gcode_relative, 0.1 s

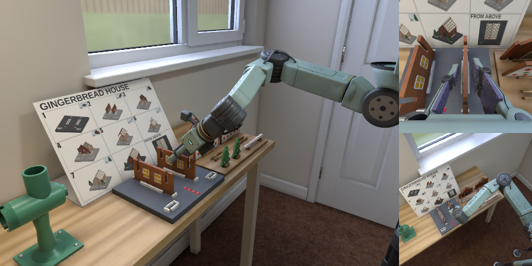R 698 356 79, 71 5 -70, 7 -100 0, 26. Base. Camera 154 910 475, 59 -72 -38, -77 -63 0

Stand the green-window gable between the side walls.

G91 G1 X-1.8 Y-0.2 Z6.4
